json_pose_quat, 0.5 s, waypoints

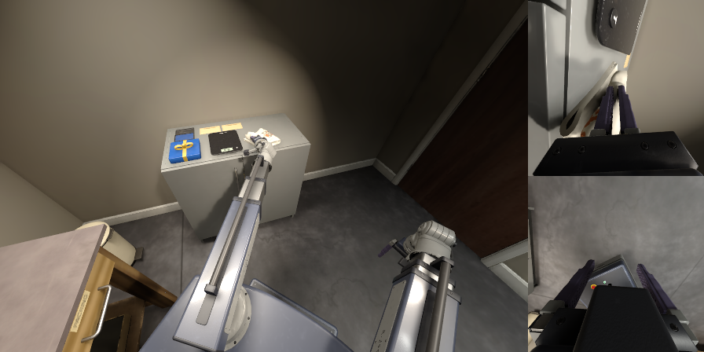R 466 -276 674, 0 0 -100, -53 -85 0, 80. L 745 486 837, 63 71 -32, -3 43 90, 9. Camera 32 38 1377, 63 33 -70, 47 -88 0
{"right": {"position": [0.466, -0.276, 0.674], "rotation": [0.001, 0.961, -0.276, -0.002], "gripper": 0.080}, "left": {"position": [0.745, 0.486, 0.837], "rotation": [0.292, 0.169, 0.793, 0.507], "gripper": 0.009}}

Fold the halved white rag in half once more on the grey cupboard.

{"left": {"position": [0.711, 0.500, 0.843], "rotation": [0.291, 0.170, 0.795, 0.505], "gripper": 0.026}}
